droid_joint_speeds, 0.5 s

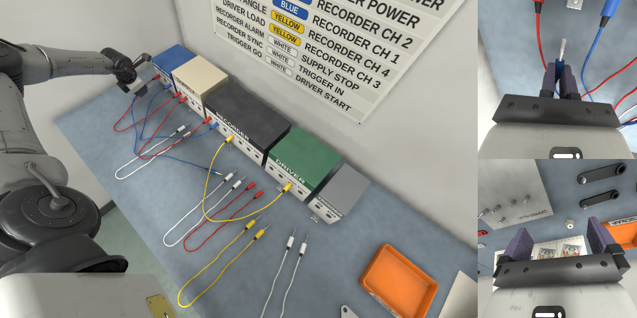R joints 8 84 -23 122 76 -81 35, 356 -446 957, 0 0 -100, 0 100 0, 94. L joints 35 93 -74 72 -83 39 -15, 314 794 889, 19 22 -96, 9 -97 -21, 12. Torso joints 380. Base. Head 50 62. Camera 202 49 1511, 30 36 -88, 77 -64 0

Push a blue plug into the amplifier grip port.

[0.00, 0.00, 0.00, 0.00, 0.00, 0.00, 0.00, 0.00, 0.03, -0.12, 0.05, -0.14, -0.04, 0.07, -0.03, 1.00, 0.000, 0.000, 0.000, 0.000, 0.00, 0.00]
